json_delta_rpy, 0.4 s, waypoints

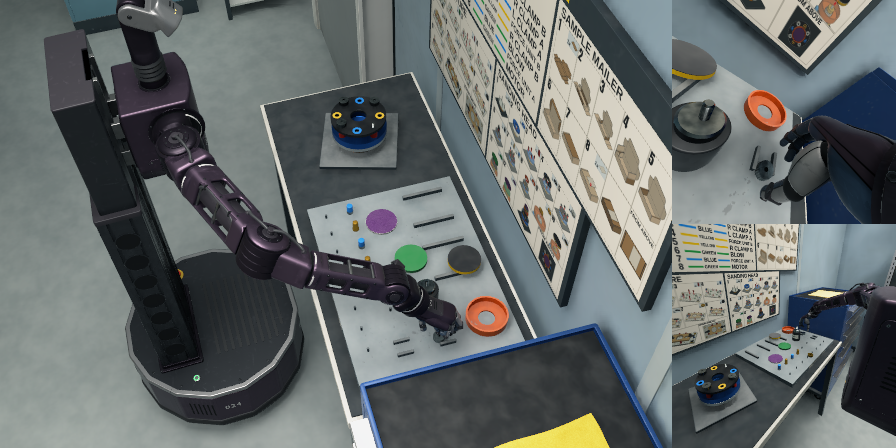R 495 -562 72, 0 0 -100, 93 -36 0, 45, tips 13 7 105, 18 74 106, 5 54 99, -8 34 55, -18 33 50. Base. Camera 129 -1400 1577, 12 61 -78, 96 -28 -7

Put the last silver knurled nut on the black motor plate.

{"arm": {"grip": 0.75, "thumb": {"thumb_x": 0.0, "thumb_y": -17.0, "thumb_z": -2.0}, "index": {"index_x": -5.0, "index_y": 15.0, "index_z": -2.0}, "middle": {"middle_x": 1.0, "middle_y": -18.0, "middle_z": -36.0}, "ring": {"ring_x": 0.0, "ring_y": 0.0, "ring_z": -0.5}, "little": {"little_x": 0.2, "little_y": 0.0, "little_z": 0.0}}, "base": {"forward": -0.2, "left": -0.1, "turn_left": 0.0}}
